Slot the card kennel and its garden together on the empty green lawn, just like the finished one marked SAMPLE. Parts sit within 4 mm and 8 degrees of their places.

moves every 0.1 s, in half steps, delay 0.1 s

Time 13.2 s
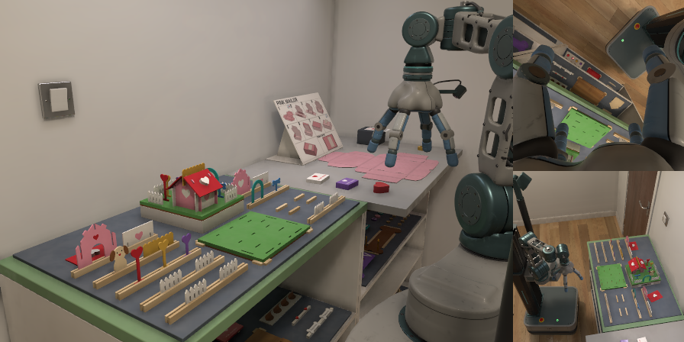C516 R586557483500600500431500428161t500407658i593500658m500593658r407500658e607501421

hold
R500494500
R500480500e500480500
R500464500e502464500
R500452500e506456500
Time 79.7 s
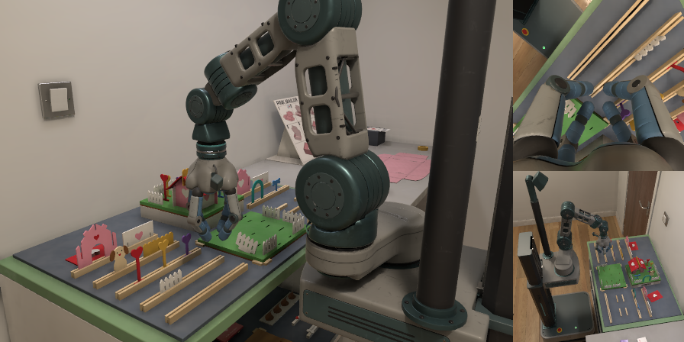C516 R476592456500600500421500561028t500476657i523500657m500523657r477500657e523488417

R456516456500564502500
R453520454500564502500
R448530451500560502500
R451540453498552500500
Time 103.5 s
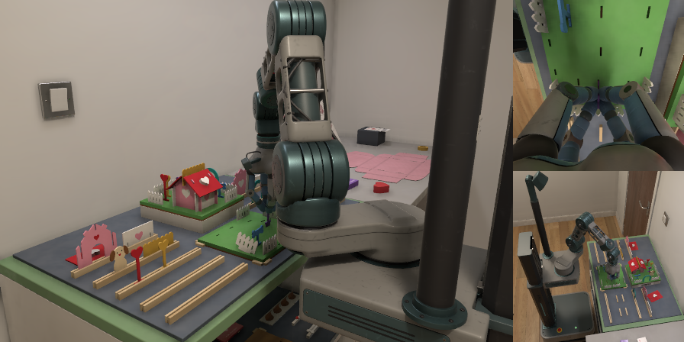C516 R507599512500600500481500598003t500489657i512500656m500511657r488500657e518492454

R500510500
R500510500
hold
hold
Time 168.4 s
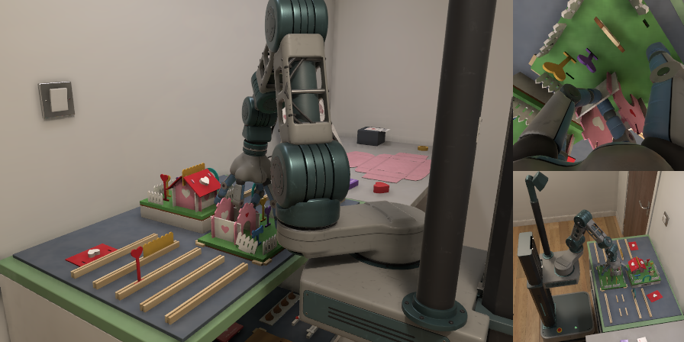C516 R494601506488599505443498418000t500493656i598500655m500509656r403500656e517490449

hold
hold
Rt500499500i502500499r498500499
hold
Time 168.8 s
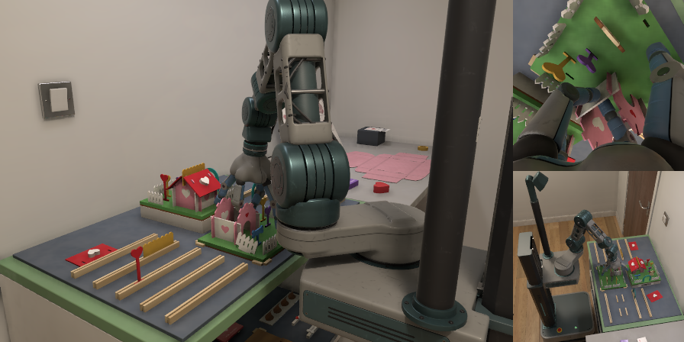C516 R494601506488599505443497418002t500491656i598500655m500511656r403500656e517490449

hold
R502498500503506503500
R501496498509516510500
R503494495512524515500
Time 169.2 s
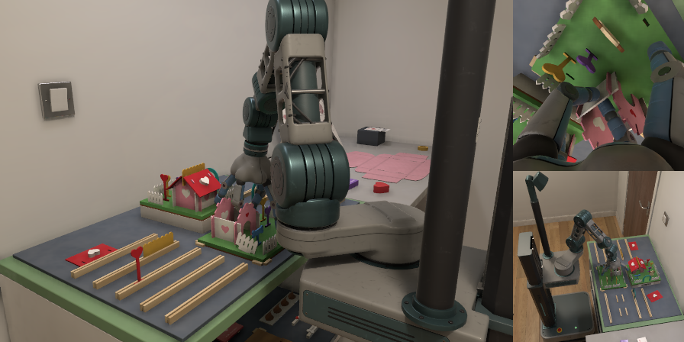C516 R494601506486599507440498420002t500490656i599500655m500511656r401500655e517490449

R504494493515526517500
R503498495512520514500
R501500498506510507500t500501500
hold
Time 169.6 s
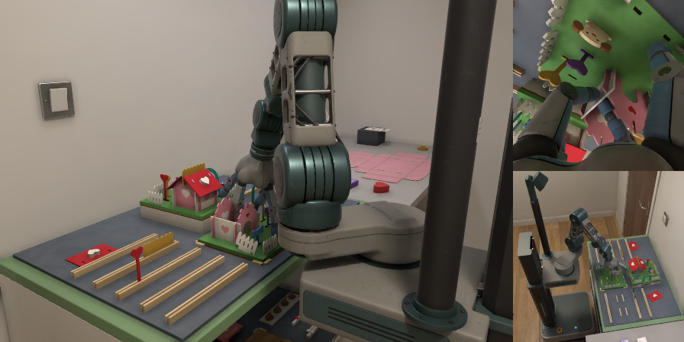C516 R494600505478596519428497431002t500490657i599500655m500511656r401500655e520489442

Rt500501499
Rt500501499
Rt500492500i509500495m500508500r491500495
Rt500489501i513500492m500511501r485500491
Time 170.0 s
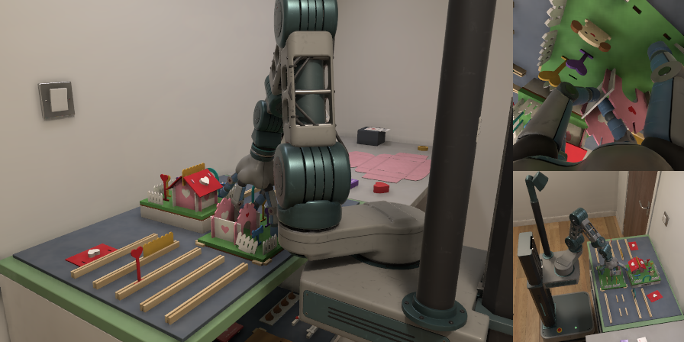C516 R494600505478596519428497431005t500488656i601500654m500512656r399500654e520489442

Rt500491501i518500488m500508501r485500491
Rt500497501i514500490m500503501r486500490
R500498502i508500494r489500491
R500496500i504500498r492500493
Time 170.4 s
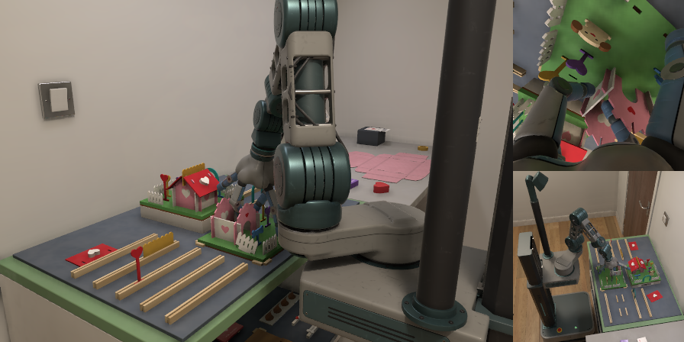C516 R494600505478596519428497430021t500480657i618500643m500520657r383500644e520489442

R500488500i502500499
R500474500i504500497r497500498
R495454497498502500500
R485438491496508499500
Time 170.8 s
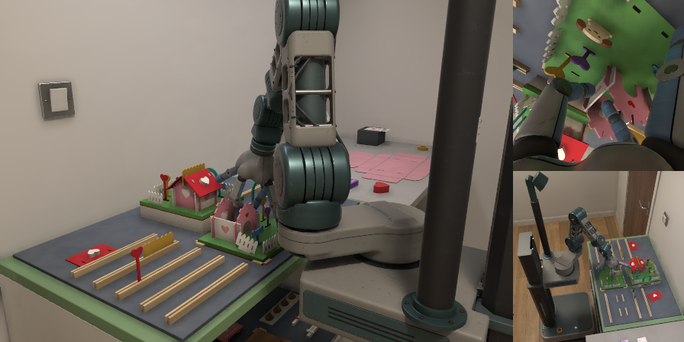C516 R494594505478596519428497431021t500480657i622500640m500520657r376500638e521488438

R462434479490520494500
R433444466481536488500i501500499
R417460457474548486500
R417476457474554486500
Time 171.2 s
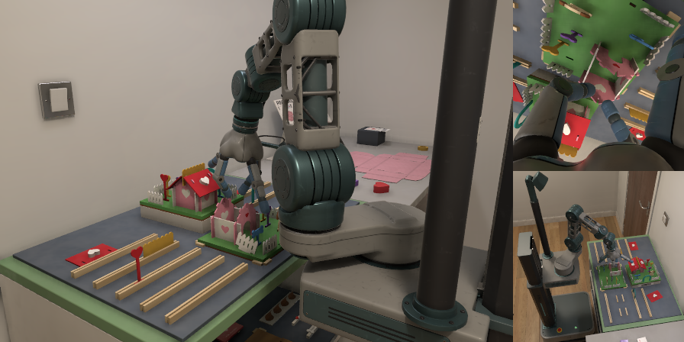C516 R482583498488599511413495451021t500480657i624500638m500520657r376500638e519487433

R421490458478556485500
R421498456482558488500
R419506457487562491500
R418512455495566497500
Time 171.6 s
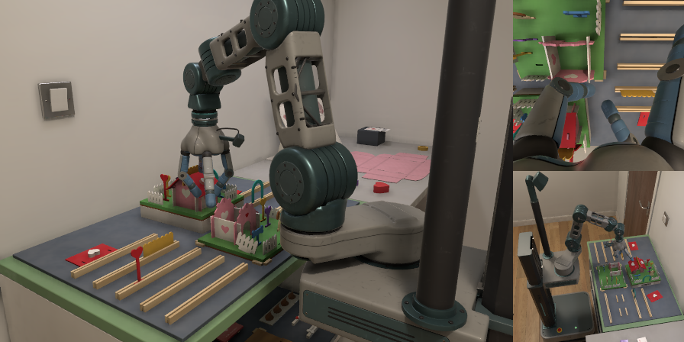C516 R468581490499600501401499487021t500480657i624500638m500520657r376500638e513489437

R416524453498568500500
R413536450500568502500e451524496
R418554453500562502500e446530497
R429572458500554502500e447532503
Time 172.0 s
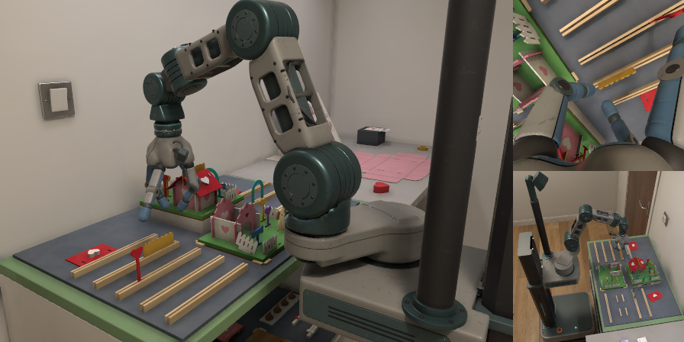C516 R448589479501600500409501541021t500480657i624500638m500520657r376500638e499495438

R450578474500538502500e454534508
R476572488499520502500
R493556496
R500540502
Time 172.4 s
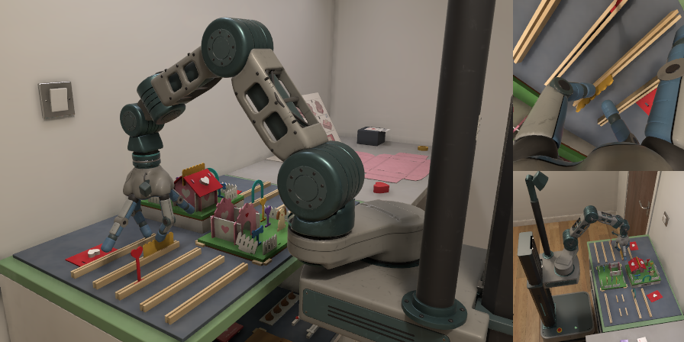C516 R441604474501600499418501557021t500480657i624500638m500520657r376500638e491501441

R501524504
R502510501
R502502500
hold
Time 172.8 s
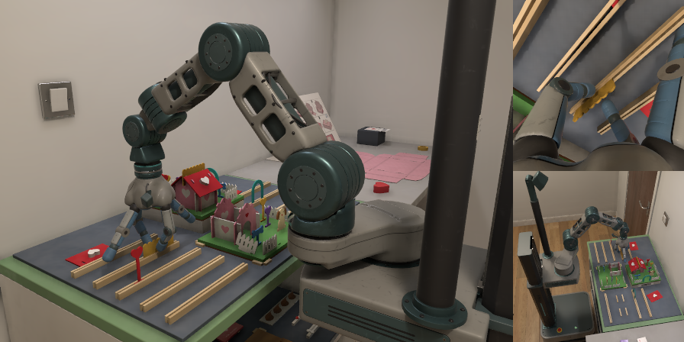C516 R441607475500600499418501557021t500480657i624500638m500520657r376500638e491502442

hold
R502502500
hold
R502502500
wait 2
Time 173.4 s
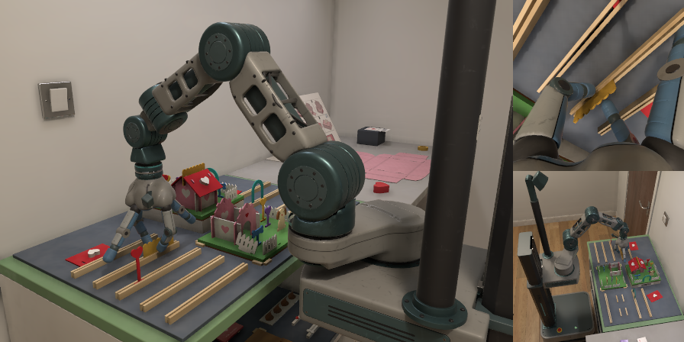C516 R441607475500600499418501557021t500480657i624500638m500520657r376500638e491502441

hold
Rt500505500m500495500
hold
Rt500505500m500495500
Rt500505500m500495500
Rt500505500m500495500
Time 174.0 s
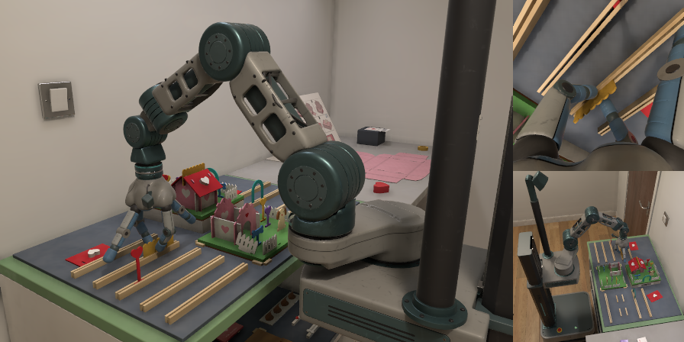C516 R441607475500600499418501557011t500485658i624500638m500515658r376500638e491502441

Rt500505500m500495500
Rt500505500m500495500
Rt500505500m500494500
R500498500t500511493i499500501m500483489r502500501
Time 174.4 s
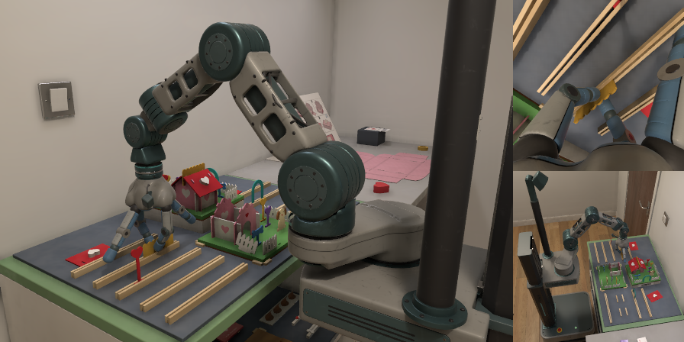C516 R441607475500600499418501557000t500491658i624500638m500510658r376500638e491502441

R500496500t500522484i496500504m500467474r505500504
R500488502t500529475i493500506m500458459r507500506
R500474502t500528478i493500506m500459462r507500505
R505460503500496500500t500528478i493500505m500459462r507500505
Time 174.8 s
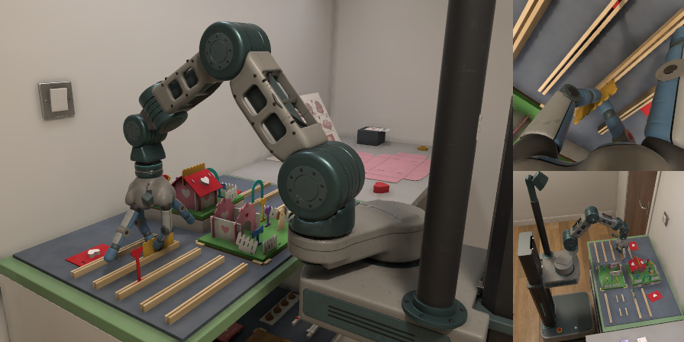C516 R441605475500600499418501557000t500493656i619500643m500508657r381500643e492501441

R514448505500490500500t500528479i493500505r507500505
R530444513500476500500i493500505r507500505
R550442524500456500500i493500505r507500505
R559448530500442500500i493500505r507500504
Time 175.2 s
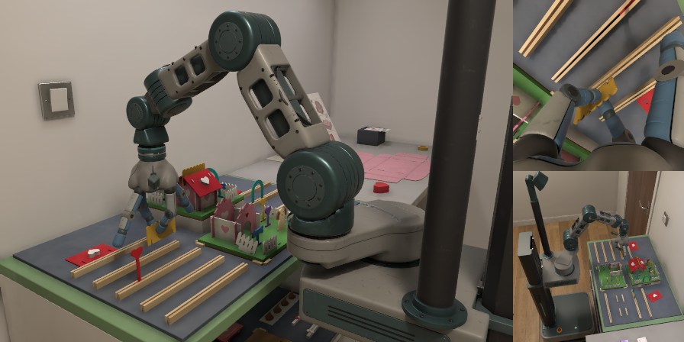C516 R446594477500600500411500545000t500493656i611500649m500508657r390500649e499495439

R559456530500436500500r507500504
R556464527500434498500i498500501r508500504
R554470525500434498500i502500499r507500504
R555474527500434498500
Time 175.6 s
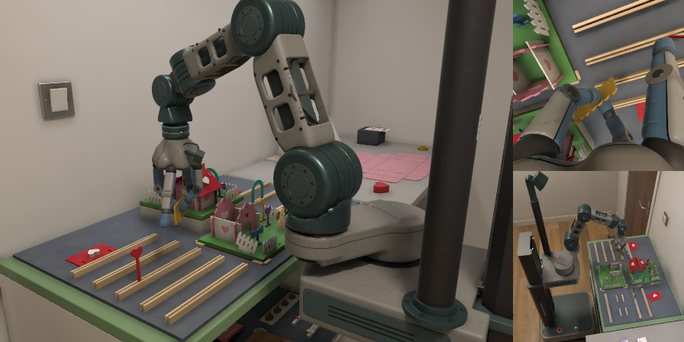C516 R457586482499600500400499506000t500493656i605500653m500508657r397500653e506491438

R556474527501434498500i500500499r503500502
R556476527502434500500i501500499
R559476528500436500500i499500500m500459462
R564478531500436498500i495500503
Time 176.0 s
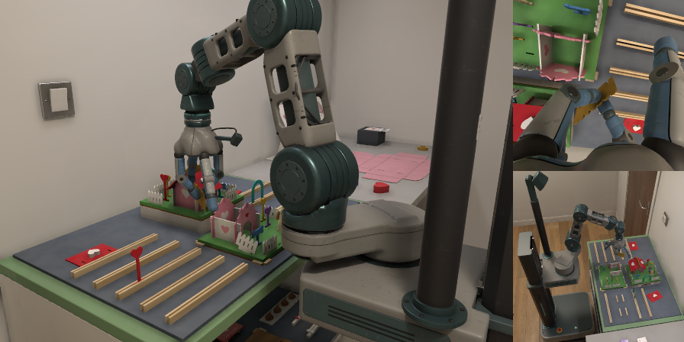C516 R470580488499600500412499452000t500493656i607500651m500508657r402500656e514488437

R571480533500436498500
R568486532500446500500
R559494528500464500500
R540506521500482498500
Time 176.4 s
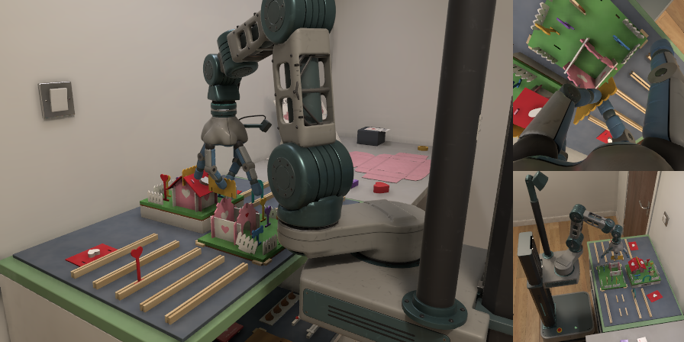C516 R484576495499600500439499421000t500493656i602500654m500508657r403500656e518487436

R521518509501492498500
R507518502
R502508500
R500502500
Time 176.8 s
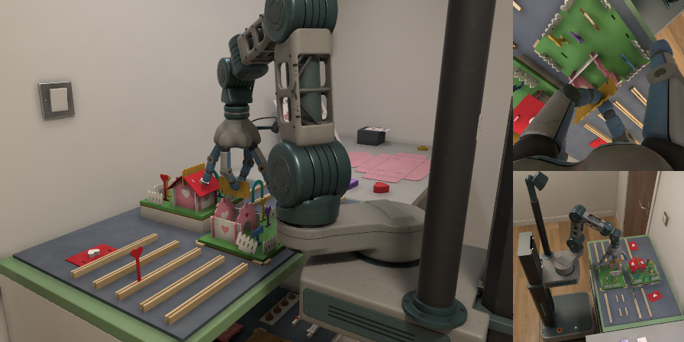C516 R488579497500600500444500417000t500493656i602500654m500508657r403500656e518487437

hold
hold
R502502501497502503500
R507506502491502506500
R507510502492502508500
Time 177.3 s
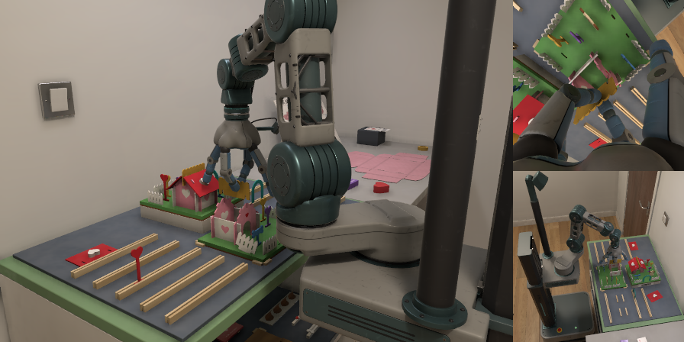C516 R489580497499600499443498418000t500493656i602500654m500508657r403500656e518487439

R502510501
R500510498
R500510498
R500510500
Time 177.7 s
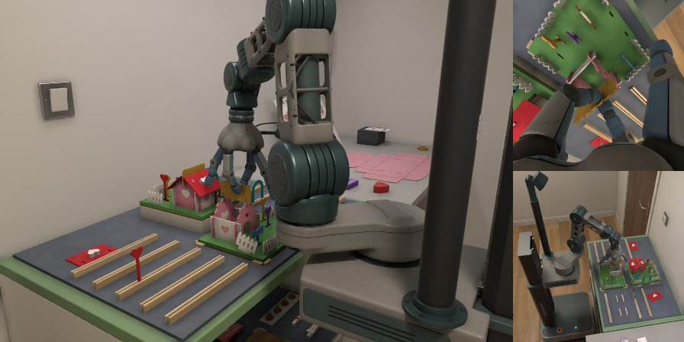C516 R489582497496600496443494418000t500493656i602500654m500508657r403500656e518487440

R500510500
R500510500
R500510500e496508499
R500510502
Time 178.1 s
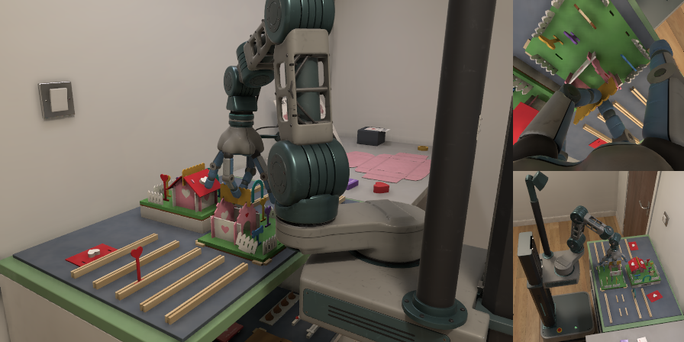C516 R489584497496600496443494418000t500493656i602500654m500508657r403500656e517487440

R502510500
R500512502
R500512500
R500510500
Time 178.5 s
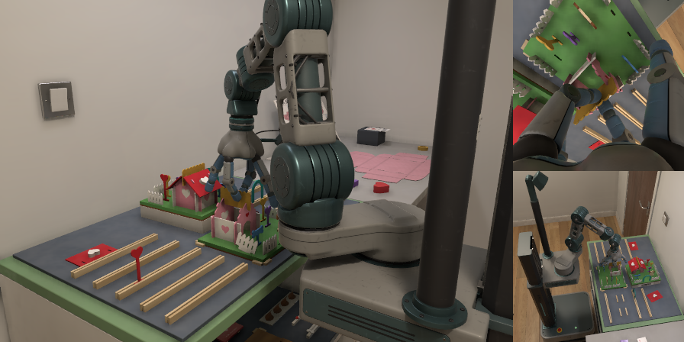C516 R489586497496600496443494418000t500493656i602500654m500508657r403500656e517488441

R500510502t500527480m500458461
R500508502
hold
hold
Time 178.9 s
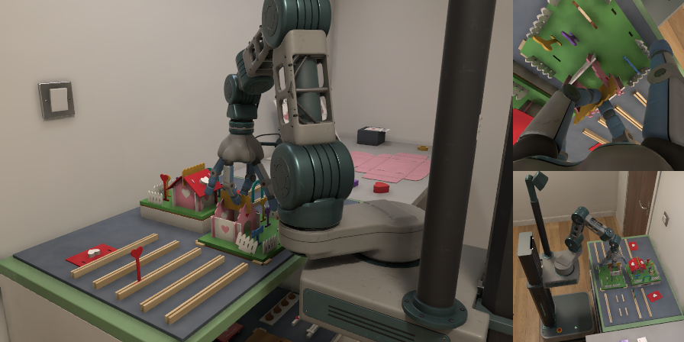C516 R489588497496600496443494418000t500493656i602500654m500508657r403500656e517488442

hold
Rt500515491m500476483
Rt500499500m500499500
Rt500498500m500502500
Rt500496500m500504500
Rt500490500i506500496m500510499r492500496
Rt500486500i513500492m500514499r485500491
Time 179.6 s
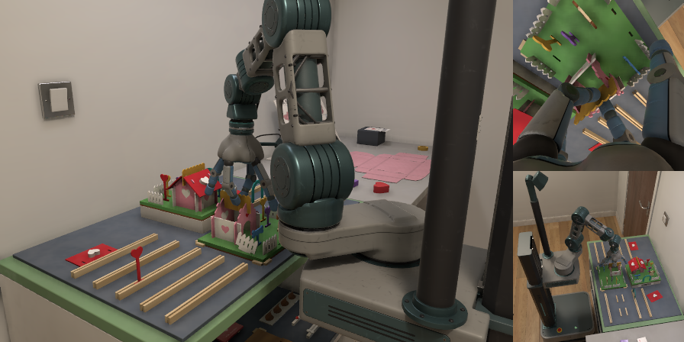C516 R489588497496600496443494418004t500489656i602500654m500512657r402500656e517488442

Rt500490501i517500488m500510500r482500488
Rr483500488
Ri508500493m500501501r488500491
Ri506500495r492500494
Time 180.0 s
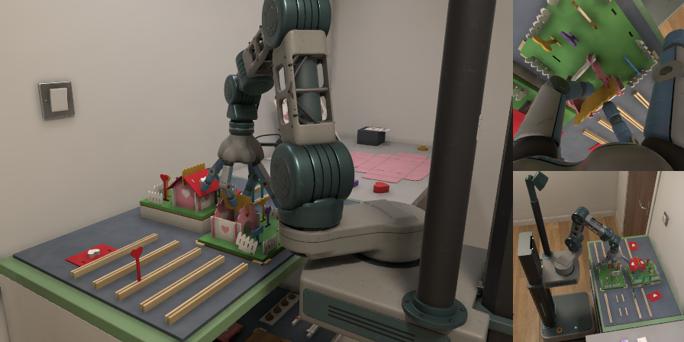C516 R489588497496600496443494418027t500477657i618500643m500523657r382500643e517488442

Rr496500496
Ri503500497
hold
R500498500
R500488500
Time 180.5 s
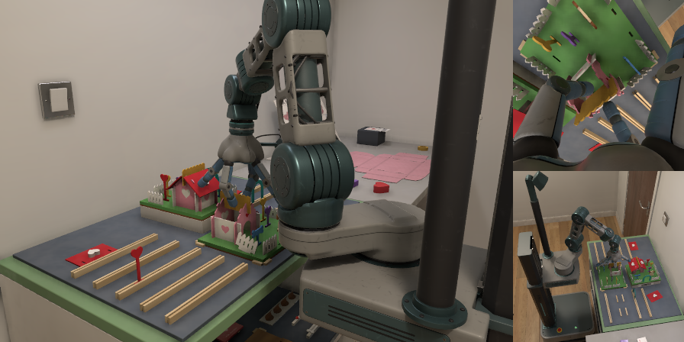C516 R489588497496600496443494418027t500477657i623500639m500523658r377500639e517488442

R500474500
R501460496500510498500
R504452491500524498500
R506460482500542498500
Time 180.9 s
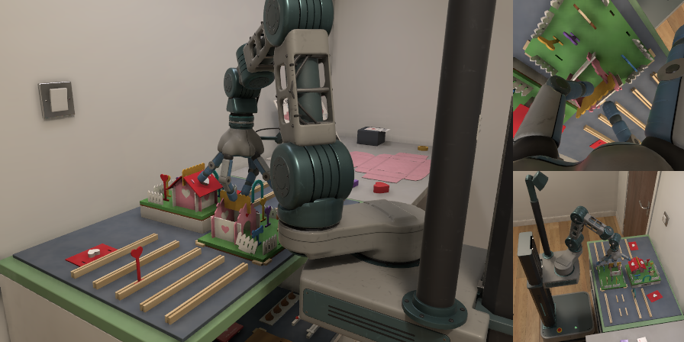C516 R489583497496600496441495420027t500477657i624500639m500523658r376500639e518488440

R510478473499558496500
R509494471499566496500
R510502473499568496500
R508506475499568496500
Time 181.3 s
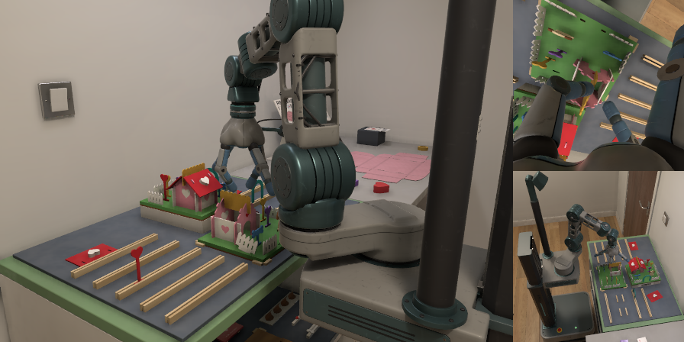C516 R491578491497600498411496454027t500477657i624500639m500523658r376500639e521486431

R509508477499568496500
R507508478501568496500
R507510480501568496500
R507512480500568498500
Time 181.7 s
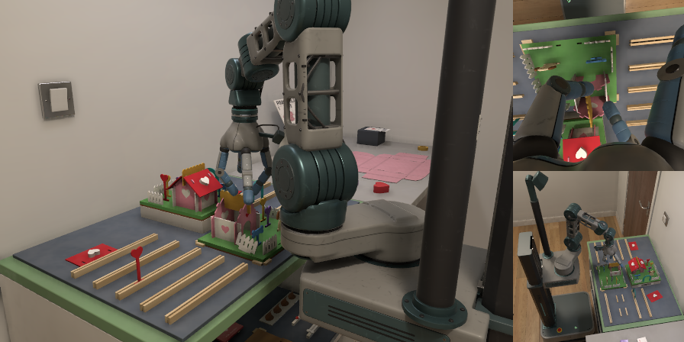C516 R493579487499600499400499503027t500477657i624500639m500523658r376500639e522486427

R506510482500568500500
R506510482502568500500
R506512482502568500500
R506514484500568502500
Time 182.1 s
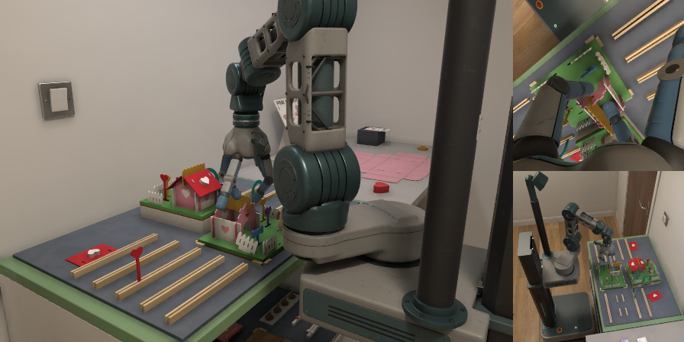C516 R494582483500600500414499552027t500477657i624500639m500523658r376500639e524486423

R508512483501568504500
R506512484502566508500
R506514482502566510500
R506516484502566510500
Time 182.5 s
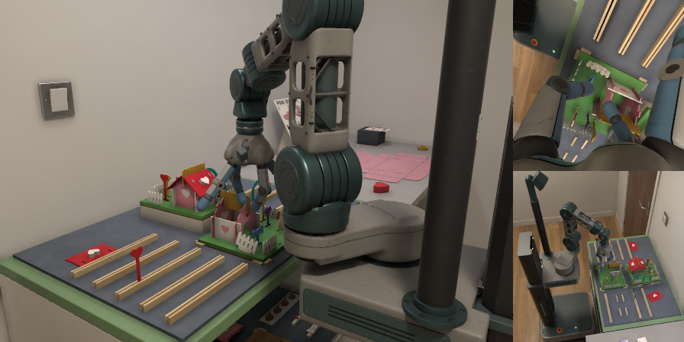C516 R496585479496600502450496586027t500477657i624500639m500523658r376500639e526486419

R506516484501564512500
R506516484502564514500
R508518483500564515500e519500479
R508520483500564516500e523498484
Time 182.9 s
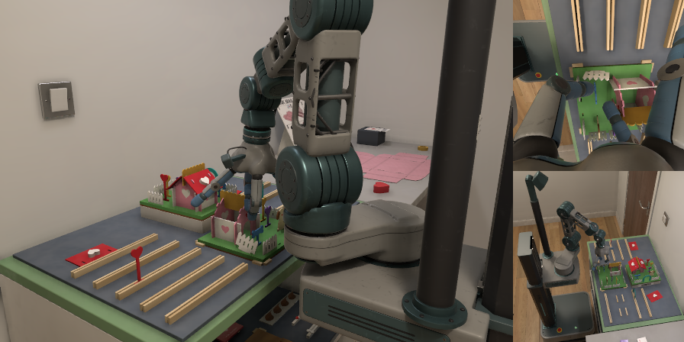C516 R497588476490599507497492600027t500477657i624500639m500523658r376500639e528486414

R510522483499564519500e525500483
R507526486499562519500e519500487
R505532486497560519500e519502495
R505534488498546515500e516502504
